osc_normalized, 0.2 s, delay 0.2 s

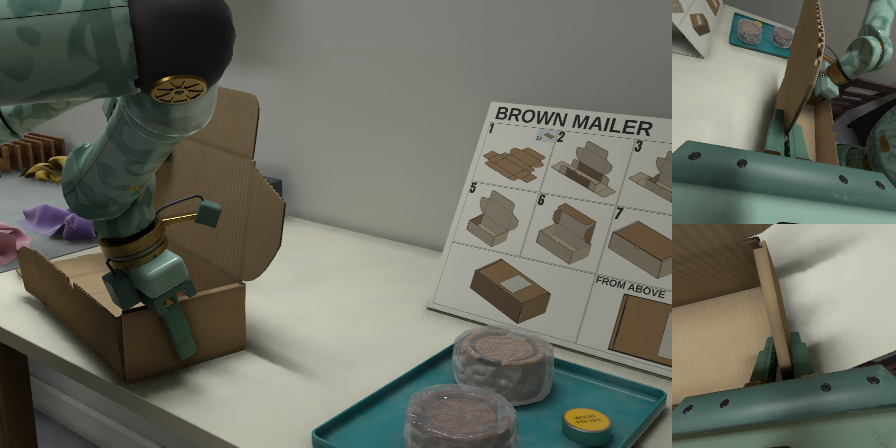R 459 -71 810, 32 5 -95, 15 -99 0, 18. L 530 161 984, 5 -86 -50, -98 -15 15, 3. Base. Camera 219 -890 1196, 46 84 -28, 88 -47 0

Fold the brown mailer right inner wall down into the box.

[-0.008, -0.002, 0.015, 0.002, -0.025, 0.000, 0.67, 0.000, 0.000, 0.000, 0.000, 0.000, 0.000, 1.00, 0.000, 0.000, 0.000]
